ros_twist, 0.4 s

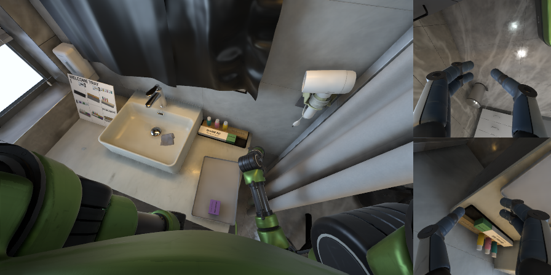R 455 -197 892, 33 4 -94, -63 75 -19, 63, tips 0 -41 145, 12 40 146, -12 39 146. L 48 476 745, 0 35 -94, -51 -80 -30, 30, tips 0 24 145, 12 -23 146, -12 -23 146. Base. Camera 99 -1 1692, 49 5 -87, 9 -100 0

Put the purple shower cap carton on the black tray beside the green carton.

right_twist: {linear: {x: -0.001, y: 0.005, z: 0.002}, angular: {x: -0.01, y: 0.00, z: 0.00}}
right_gripper: {position: 0.064}
right_thumb: {thumb_x: 0.000, thumb_y: 0.000, thumb_z: 0.000}
right_index: {index_x: 0.000, index_y: 0.000, index_z: 0.000}
right_middle: {middle_x: 0.000, middle_y: 0.000, middle_z: 0.000}
left_twist: {linear: {x: -0.001, y: 0.004, z: -0.002}, angular: {x: 0.00, y: 0.00, z: 0.00}}
left_gripper: {position: 0.030}
left_thumb: {thumb_x: 0.000, thumb_y: 0.000, thumb_z: 0.000}
left_index: {index_x: 0.000, index_y: 0.000, index_z: 0.000}
left_middle: {middle_x: 0.000, middle_y: 0.000, middle_z: 0.000}
cmd_vel: {linear: {x: -0.043, y: 0.182}, angular: {z: -0.143}}
